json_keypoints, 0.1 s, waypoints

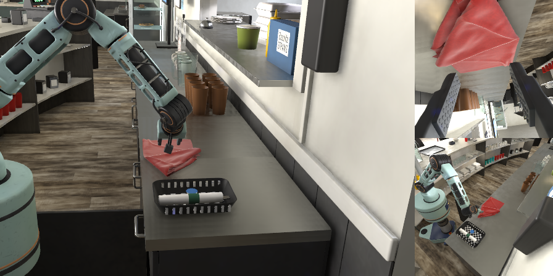R 544 -270 113, 49 51 -71, -71 70 1, 52. Camera -526 -1164 642, 77 53 -34, 58 -81 4
{"arm": {"points": [485.1, -331.2, 198.5, 569.6, -295.8, 113.1, 518.0, -245.1, 113.6]}}

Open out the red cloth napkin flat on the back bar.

{"arm": {"points": [575.7, -256.4, 246.0, 640.6, -246.1, 138.2, 584.6, -191.0, 138.3]}}
